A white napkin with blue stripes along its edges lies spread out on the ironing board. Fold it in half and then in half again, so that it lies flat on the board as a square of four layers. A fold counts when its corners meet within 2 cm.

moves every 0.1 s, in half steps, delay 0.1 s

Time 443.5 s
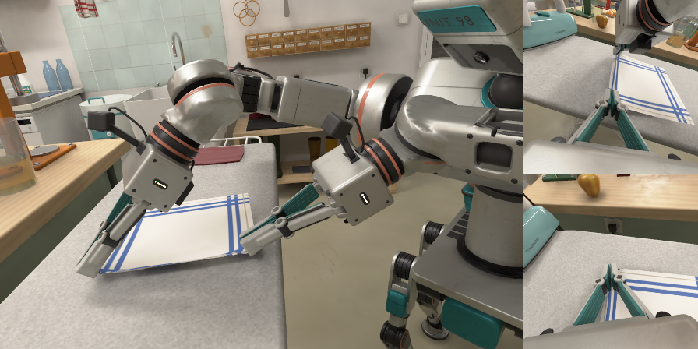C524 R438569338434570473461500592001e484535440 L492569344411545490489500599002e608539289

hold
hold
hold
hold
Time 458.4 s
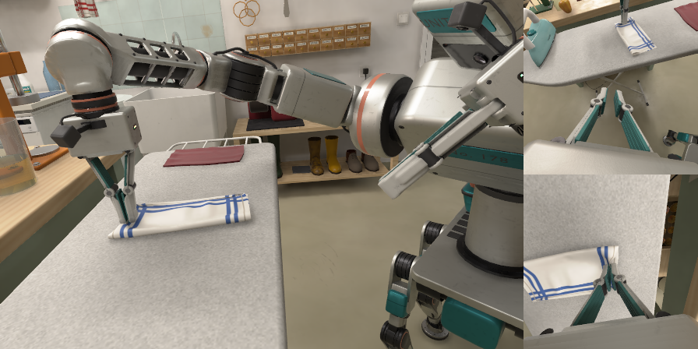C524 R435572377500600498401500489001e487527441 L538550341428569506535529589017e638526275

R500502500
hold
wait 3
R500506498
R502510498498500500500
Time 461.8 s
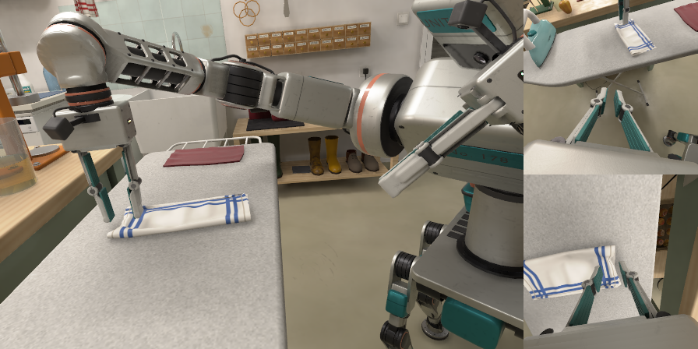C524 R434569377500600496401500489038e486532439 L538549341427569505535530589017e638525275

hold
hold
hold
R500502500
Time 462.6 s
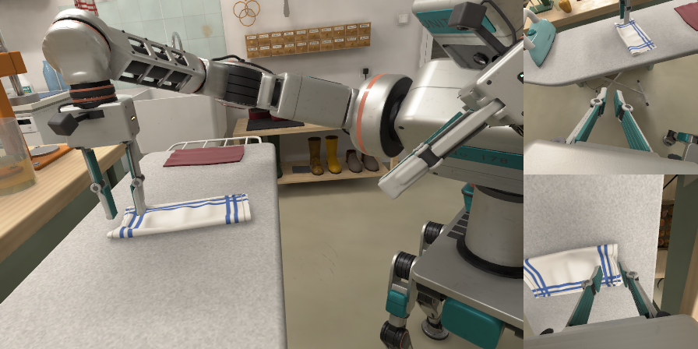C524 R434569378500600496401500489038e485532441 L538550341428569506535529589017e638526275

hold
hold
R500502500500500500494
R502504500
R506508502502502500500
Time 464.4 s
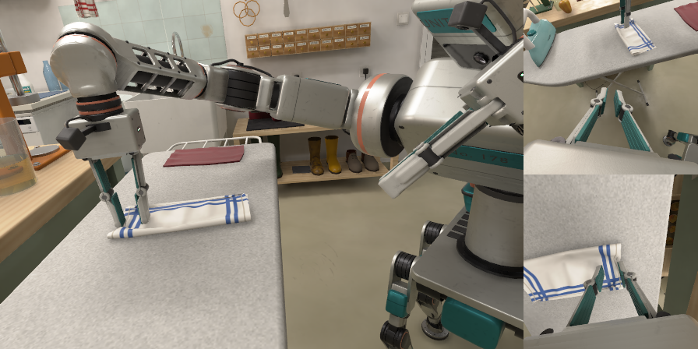C524 R436573378500600498401500489032e484534443 L538550341427569506535529589017e638526275

R498516498
R498514498
R498512500500500500497
R498512500500500500496
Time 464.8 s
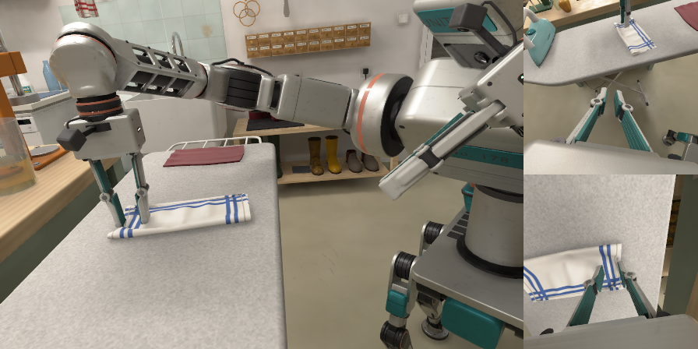C524 R436573378500600499401500489032e484534442 L538550341428569506535529589017e638526274

R498510500500500500509
hold
hold
hold
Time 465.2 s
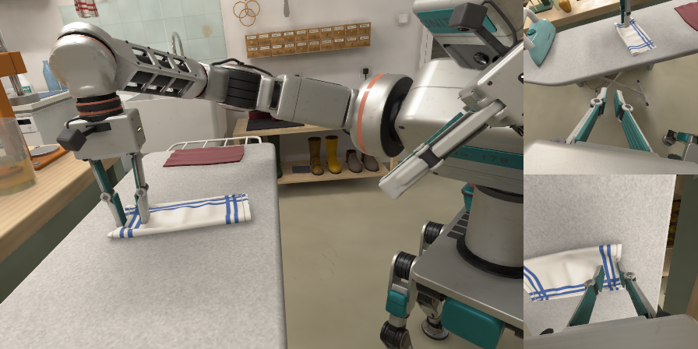C524 R436573378500600499401500489031e484534442 L538550341428569506535529589017e638526274

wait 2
R498510500
R500510500
R502510500500500500496
R504512500
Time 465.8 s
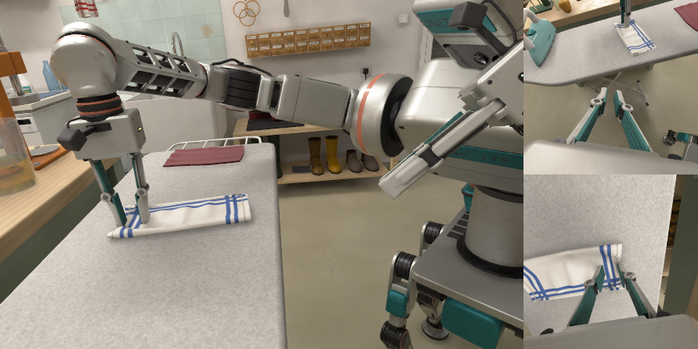C524 R436573378500600499401500489031e484534443 L538550341428569506535529589017e638526275

R504512500500500500490
R506510500500500500490
R504510500500500500497
R504512500
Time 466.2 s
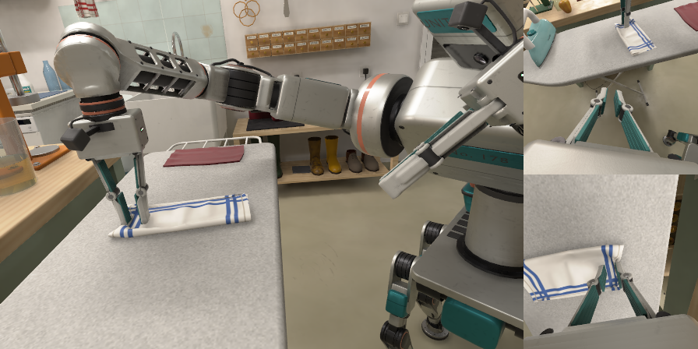C524 R437573378500600499401500489021e484534444 L538550341428569506535529589017e638526275

R504512500500500500495
R504512500
R504510500500500500496
R506512500
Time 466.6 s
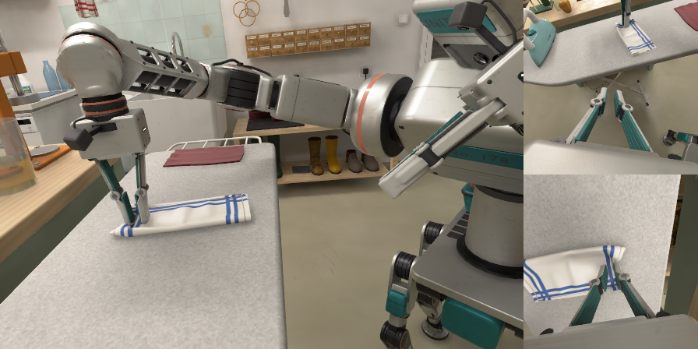C524 R438574378500600499401500489012e484534445 L538550341428569506535529589017e638526275

R504510500500500500497
R506512500
R504510500500500500497
R506510500
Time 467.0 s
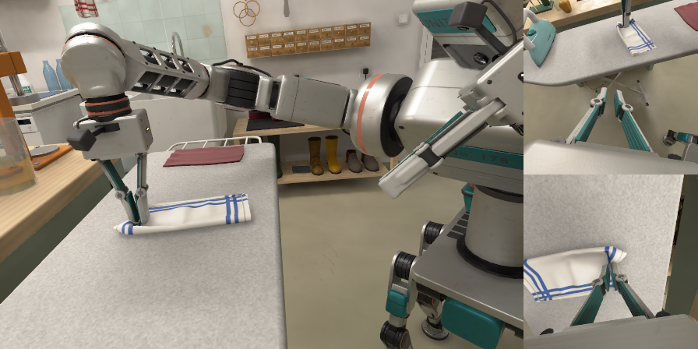C524 R439574378500600499401500489002e484534446 L538550341428569506535529589017e638526275

hold
R502510500
hold
R502512500
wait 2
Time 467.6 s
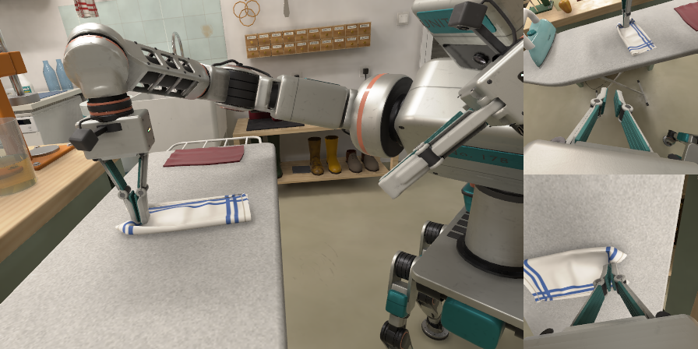C524 R440574378499600499401499489002e483534446 L538550341427569506535529589017e638526275

R502510500
hold
R502512500
hold
R502510500
hold
hold
R502512500
hold
R502510500
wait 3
R502512500
hold
R502510500
hold
hold
R502512500
hold
hold
R502510500
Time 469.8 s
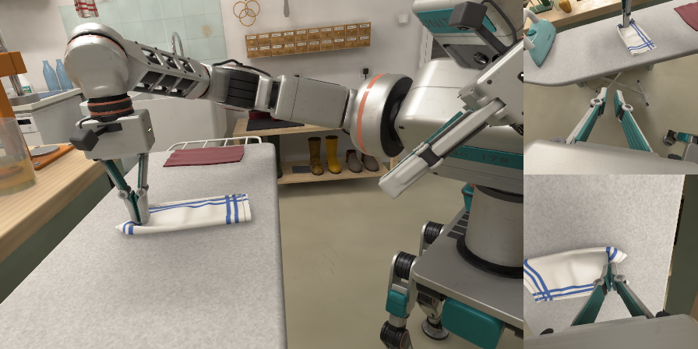C524 R440574378499600499401499489002e483534446 L538550341428569506535529589017e638526275

hold
hold
R502512500
hold
R502510500
hold
hold
hold
R502512500
hold
R502510500
hold
hold
R502512500
hold
R502510500
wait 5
R500512500
hold
R500510500
hold
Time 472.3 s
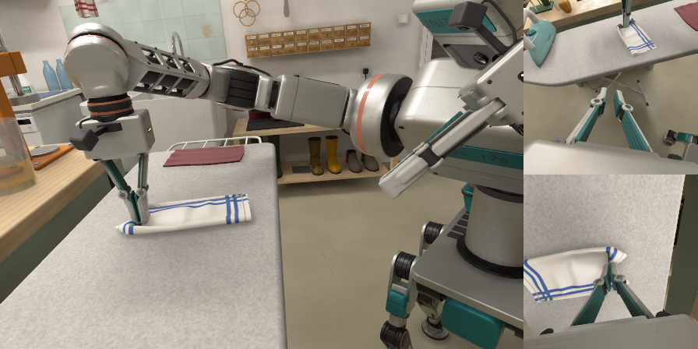C524 R440574378499600499401499489002e483534446 L538550341427569506535529589017e638526275

hold
R502504500
R504496500
R508480501
R510464501500500502500
R510450501
R510452501502500502500
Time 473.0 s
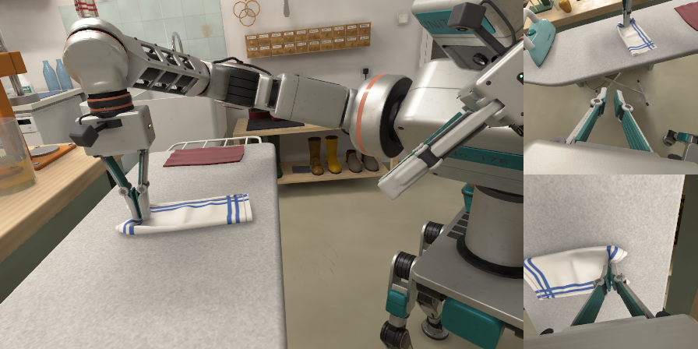C524 R441571378500600499401499489002e484532446 L538550341428569506535529589017e638526275

R508464499
R506476500
R504486500
hold
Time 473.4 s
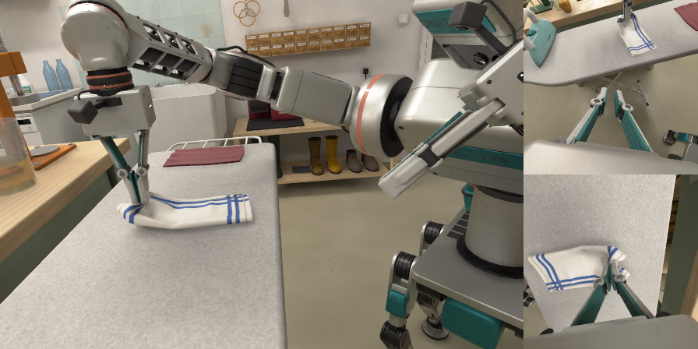C524 R442564378499600500401499489002e486527445 L538550341428569505535529589017e638526275

hold
hold
hold
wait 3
R498504500
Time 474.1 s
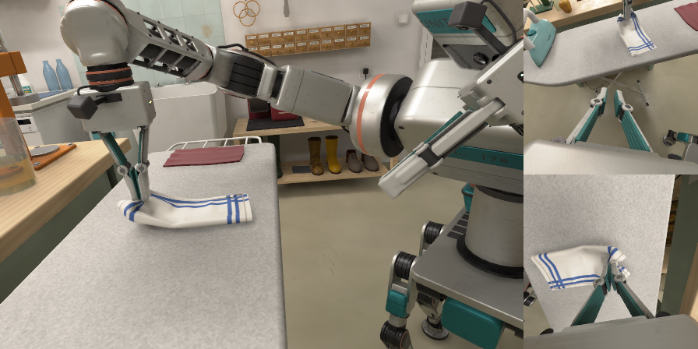C524 R442563378499600500401499489002e486526445 L538550341428569506535529589017e638526275

hold
hold
R500502500
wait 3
R498506500
R494514498
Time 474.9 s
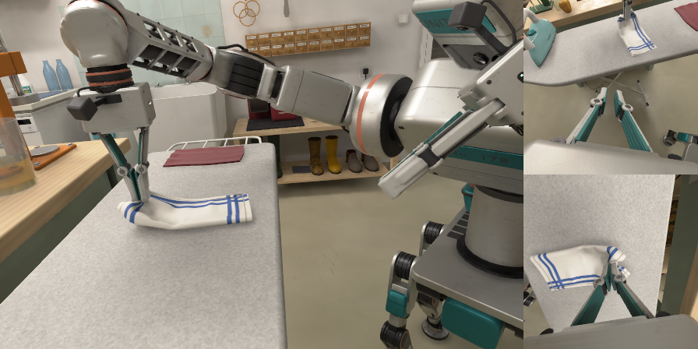C524 R442563378499600500401499489002e486527445 L538550341428569506535529589017e638526275

R488526499
R486534499498502498500
R486538501e488530507
R490536501e488530507
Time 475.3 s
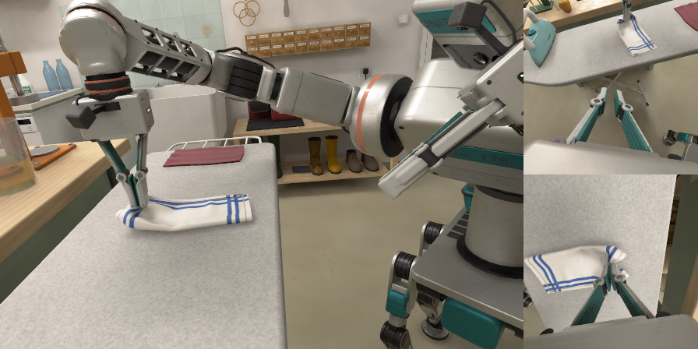C524 R441567378499600500401499489002e486528445 L538550341428569506535529589017e638526275

R494528500e490524505
R498520500
hold
hold
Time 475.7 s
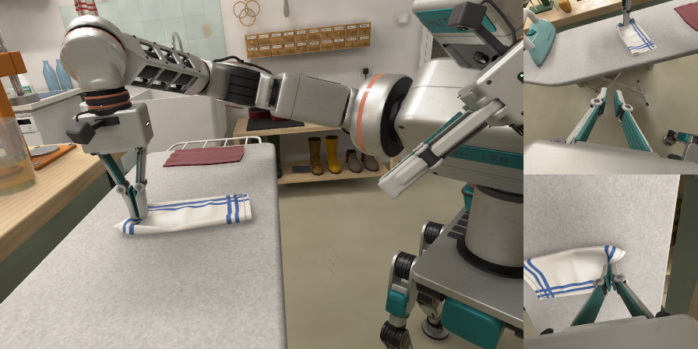C524 R439572378500600499401499490002e484533446 L538550341428569506535529589017e638526275

hold
R500500500
hold
hold
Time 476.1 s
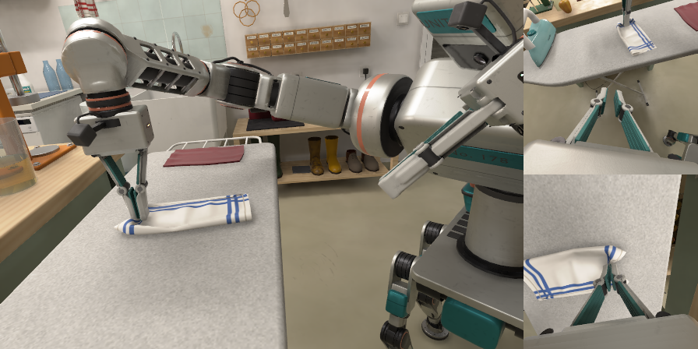C524 R439572378499600499401499490002e484533446 L538550341428569506535529589017e638526275

hold
R500500498
R500508498500498500500
R498516496500498498500
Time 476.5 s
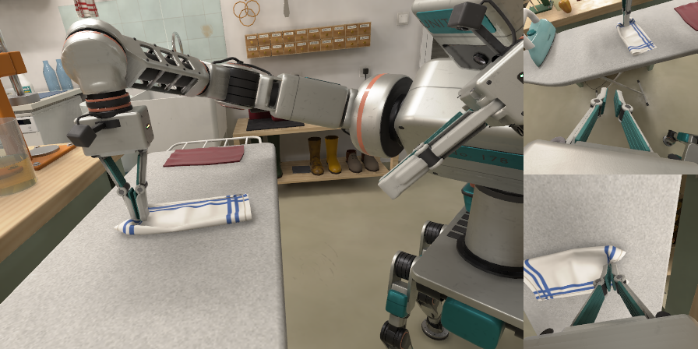C524 R439572378500600499401499490002e484533446 L538550341428569506535529589017e638526275

R498520498
R498518498
R500518500
R498516500
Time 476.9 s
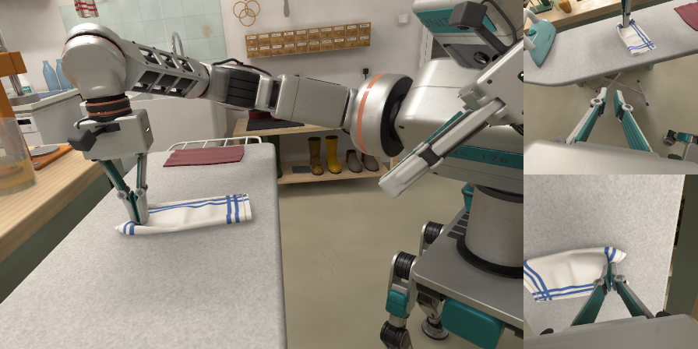C524 R439574378500600499401500489002e484534446 L538550341427569506535529589017e638526275

R498514498
hold
R498510498
R496508498500500500506
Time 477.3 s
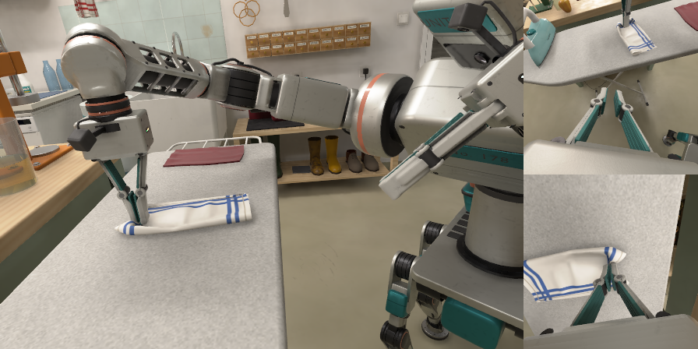C524 R439574378500600499401500489002e484534445 L538550341428569506535529589017e638526274

R492504499
R490502499500500500509
R490504499
R492508499500500500506
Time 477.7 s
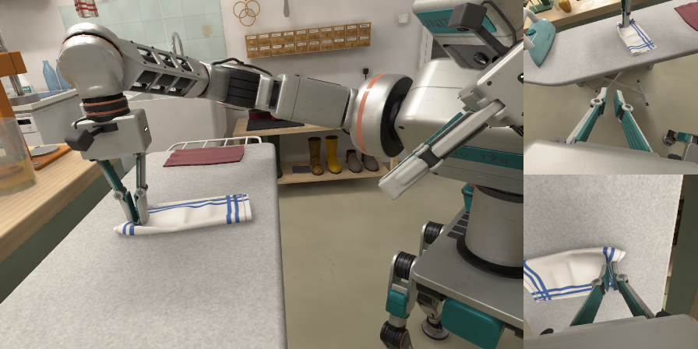C524 R438574378500600499401500489010e484533445 L538550341428569506535529589017e638526274

R492508499
R492508499500500500506
R490508499
R490510499500500500506
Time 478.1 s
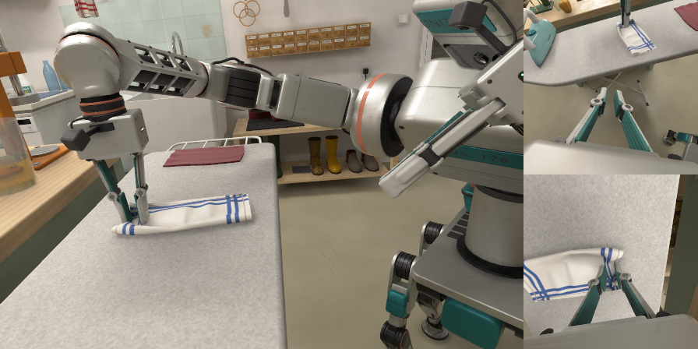C524 R437573378500600499401500489020e484533443 L538550341427569506535529589017e638526275

R490510499
R490510499500500502506
R490510499
R490510499502500502506
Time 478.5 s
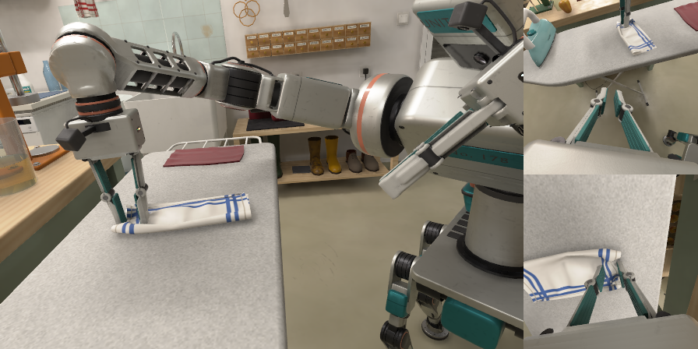C524 R436573378501600499401500489031e484533442 L538550341428569506535529589017e638526275

R490510499
R490510499500500500505
hold
hold
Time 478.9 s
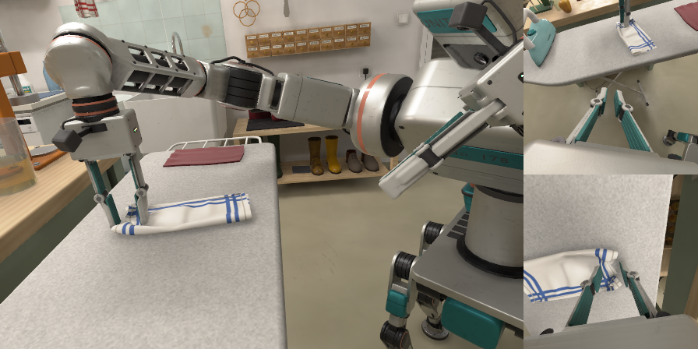C524 R435573377500600499401500489042e485532441 L538550341428569506535529589017e638526275

hold
hold
R498500498
R498492500
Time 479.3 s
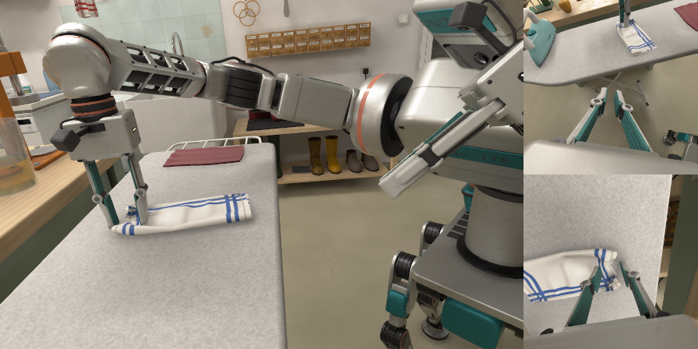C524 R434573377501600499401501488042e485533440 L538550341428569506535529589017e638526275

R496474504
R497460512
R498458526502502502500
R494472534
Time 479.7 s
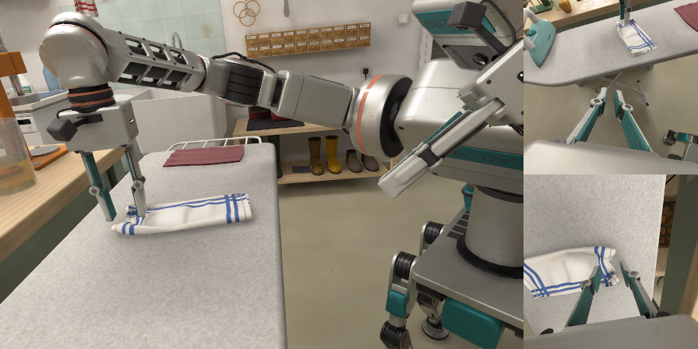C524 R434568379500600499401500488043e486530440 L538550341427569505535529589017e638526275

R494486534502502502500
R496492524
R499494514
hold
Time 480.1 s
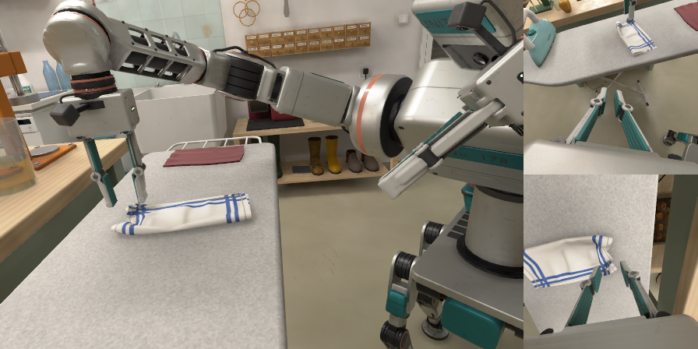C524 R433565384499600500401499490043e486527444 L538550341428569506535529589017e638526275

hold
hold
hold
R498506498502500500490
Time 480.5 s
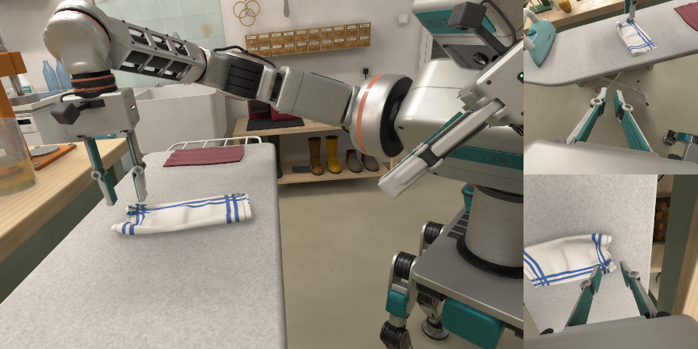C524 R433565384499600500401499490043e486527444 L538550341428569506535529589017e638526275

R496514498
R494524496
R496530498500498500500
R498532500
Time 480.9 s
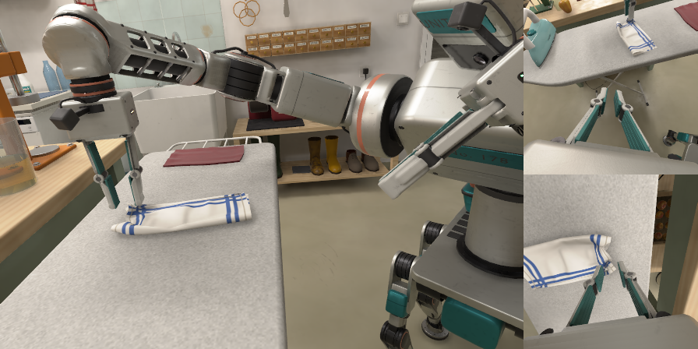C524 R432568384499600501401499490033e486528444 L538550341428569506535529589017e638526275

R498530500
R500522498
R500514498
R500508500
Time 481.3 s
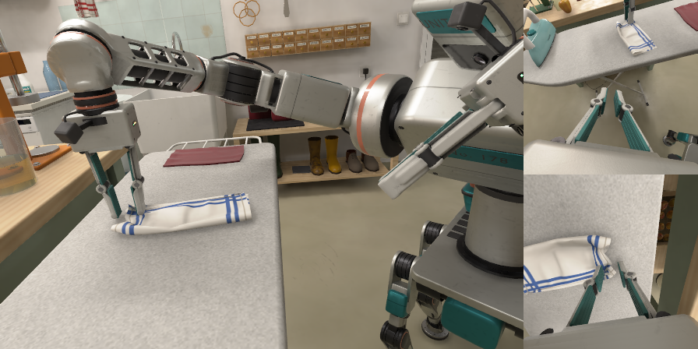C524 R432572384499600500401499489033e485531445 L538550341428569506535529589017e638526275

hold
hold
hold
R500500500
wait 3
R500500500
hold
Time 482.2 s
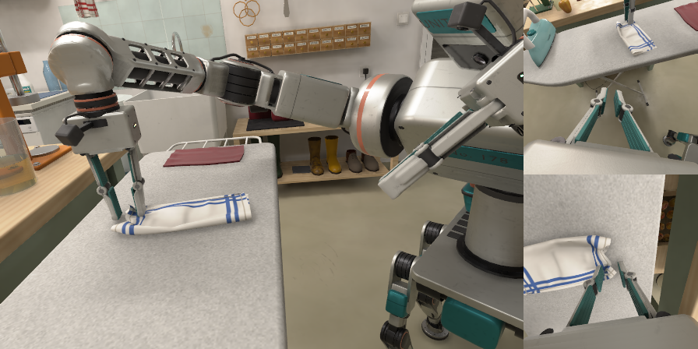C524 R432573384499600500401499489033e485531446 L538550341428569506535529589017e638526275

hold
R502500500
R504500500500500498495e500508504
R506500502
R506502502500500500491
R506504502
R508504499500500500494
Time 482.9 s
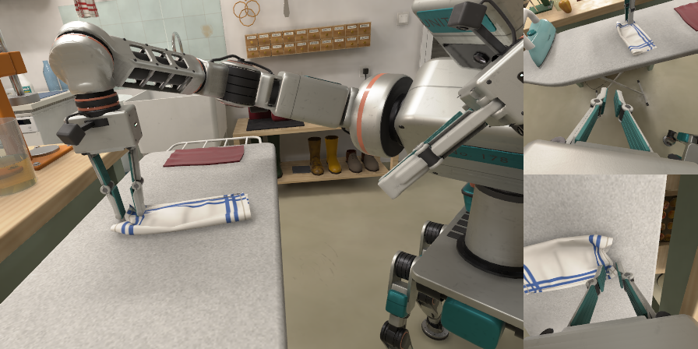C524 R433573384500600500401500489024e484532446 L538550341428569506535529589017e638526275

R508504501
R508502501500500500496
R506502502
R506502500500500500496
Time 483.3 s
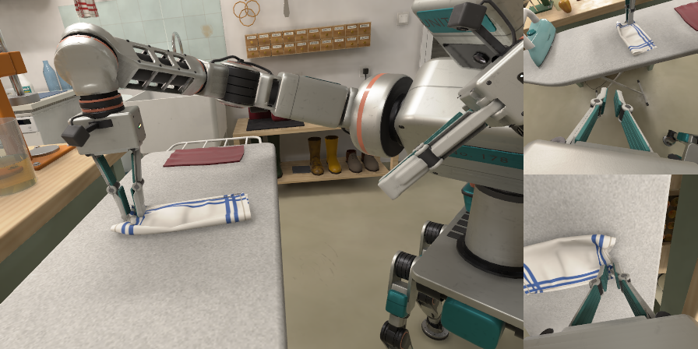C524 R434573384500600500401500489014e484532448 L538550341428569506535529589017e638526275

R506502500
R506504500500500498497
R506504502
R506504502500500500495
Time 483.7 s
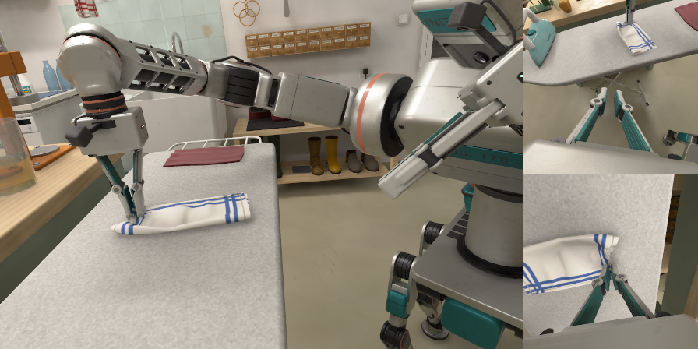C524 R435574384500600500401500489004e484533449 L538550341428569506535529589017e638526275

R506504502
hold
hold
R500504500
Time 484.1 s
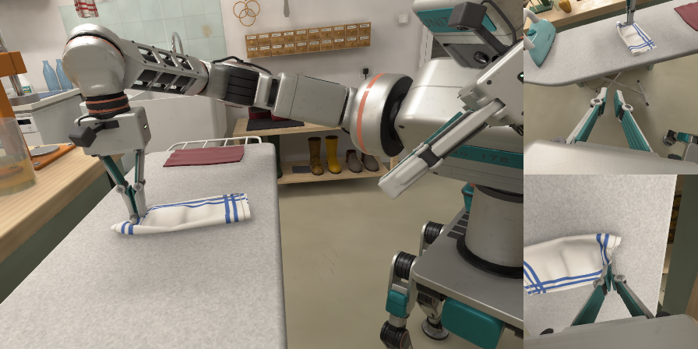C524 R436574384499600500401499489002e484533450 L538550341428569506535529589017e638526275

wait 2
R502498500
R502490502
R506476504
R508460505
R510452505
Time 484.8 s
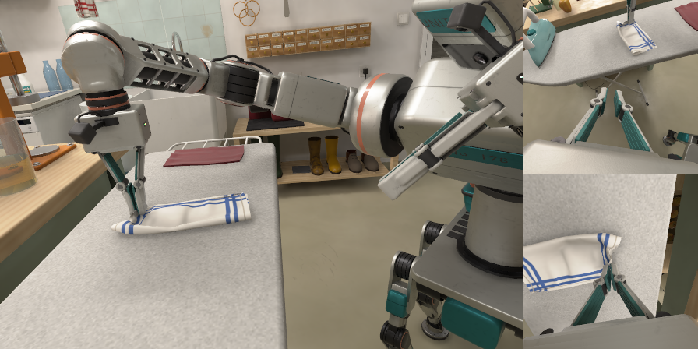C524 R437572385500600500401500489002e484532450 L537550341428569506535529589017e638526275

R508454505
R506464504
R506474502
R504484502
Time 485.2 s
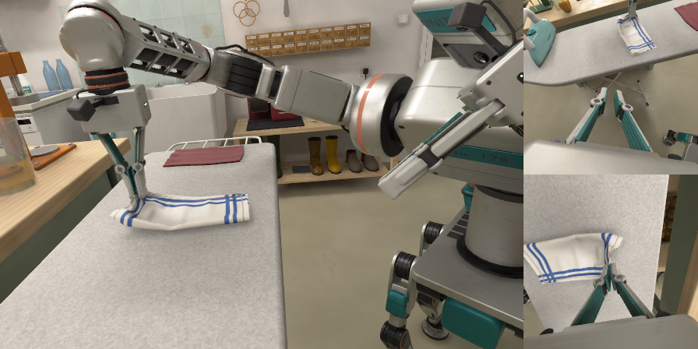C524 R438564385499600500401500489002e486527450 L538550341428569506535529589017e638526275

hold
hold
hold
R504496500500500502500e496508504
R508490501499500508500e495506518
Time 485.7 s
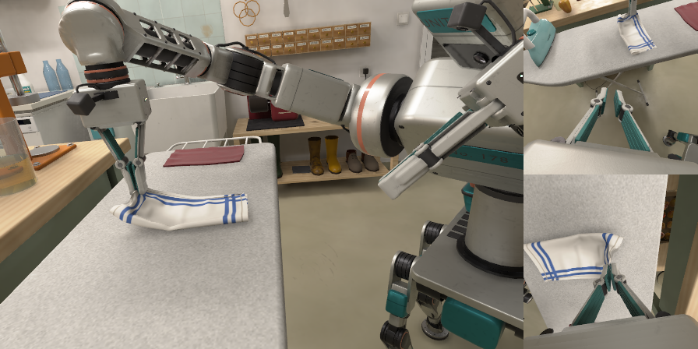C524 R439563386500600500401500489002e486525449 L538550341428569506535529589017e638526275

R520480503497500516500
R532468506496500524500
R555456508496500530500
R569450509496502534500
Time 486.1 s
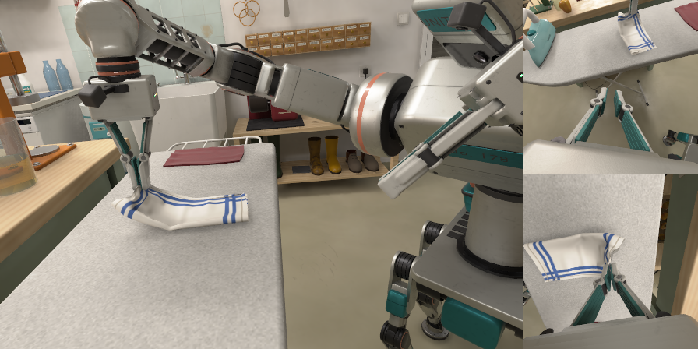C524 R441560386491600499401491489002e486526455 L538550341428569506535529589017e638525275

R581456511496504536500
R587464510496510536500e518472555
R589480510498514534500e521466541
R587494510500520532500e526456526
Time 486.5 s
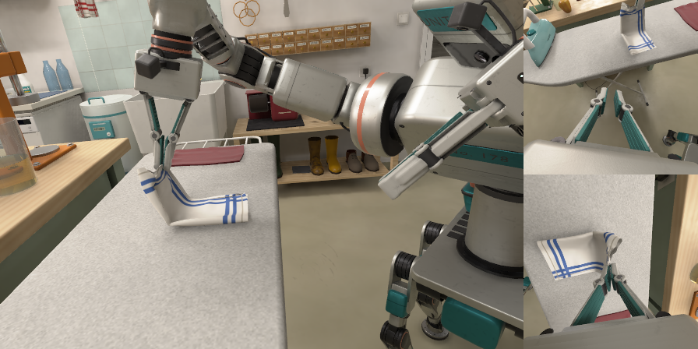C524 R454552388469595497405469491002e487523466 L538550341428569506535529589017e638526275

R583504510500520532500e523460512
R581514509500522532500e524456500
R577524509502522530500e521460489 L500500500
R571536507502522530500e524456474
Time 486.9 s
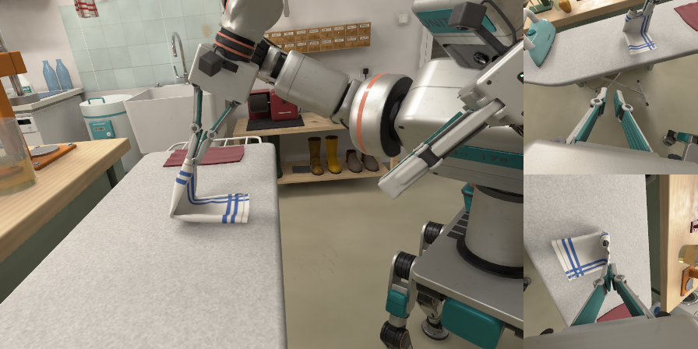C524 R469552389450587501413450502002e491516469 L538550341428569506535529589017e638526275

R563544506504520528500e524458464
R554550504504518526500
R544550505503514518500
R532548504501510512500
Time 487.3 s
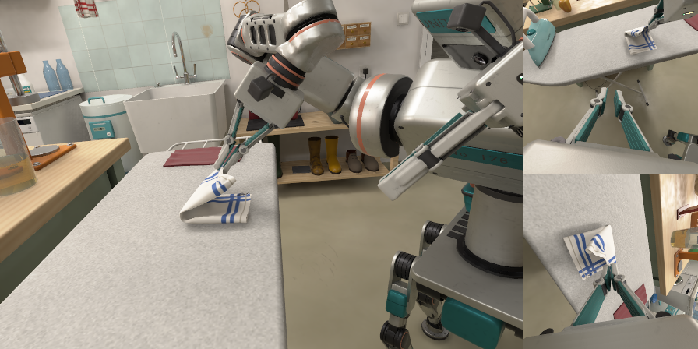C524 R480559390436577509424436511002e495509464 L538550341428569506535529589017e638526275

R518538503
R510526501
R504512500
R502506500
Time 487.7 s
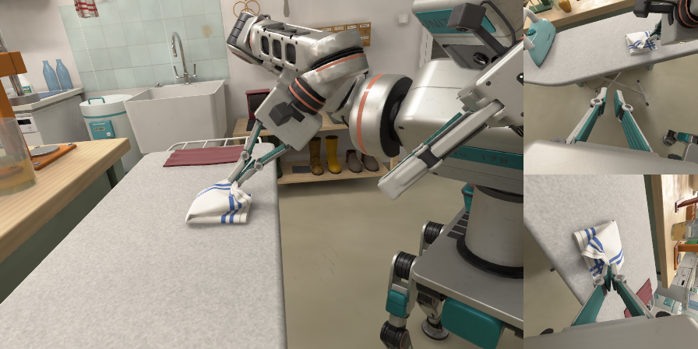C524 R485566391433573513428432514002e495509459 L538550341428569506535529589017e638526275

hold
hold
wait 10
R500502500500502500500
R502504498500506498500
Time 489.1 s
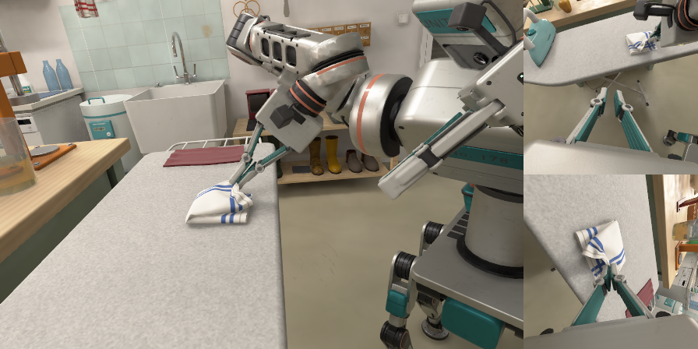C524 R485566391433573512428432514002e495509459 L538550341428569506535529589017e638526275

R504508496500514496500
R506510496500520494500
R506514496500522494500
R506516496500520494500
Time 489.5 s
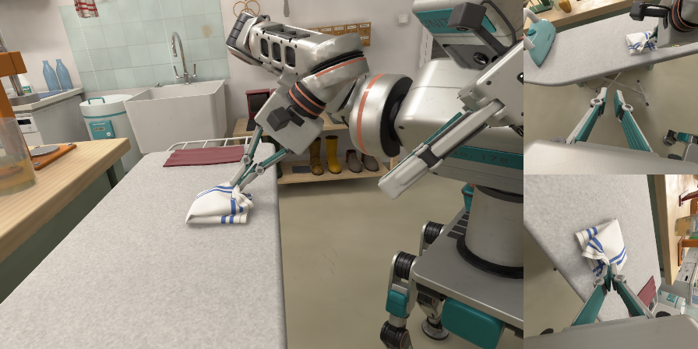C524 R485567390435574517428433519002e495509456 L538550341428569506535529589017e638526275

R504514496500516496500
R502510498500510498500
hold
R500502502500502500515
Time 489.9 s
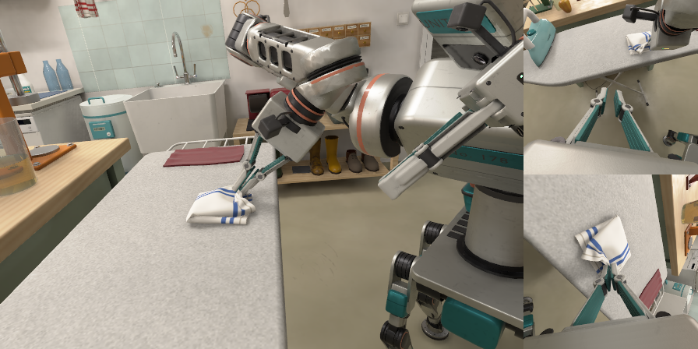C524 R486570389439576523428435526002e495509452 L538550341428569506535529589017e638526275

R494496502
R490492505
R490490503
R494494502
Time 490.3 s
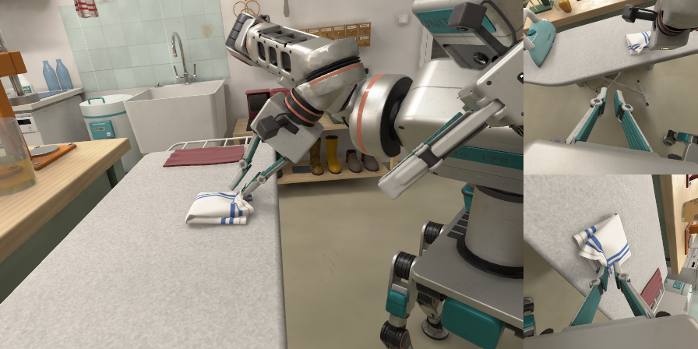C524 R485570390440576524429435527017e495509453 L538550341428569506535529589017e638526275

hold
hold
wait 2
R506492498
R512484495
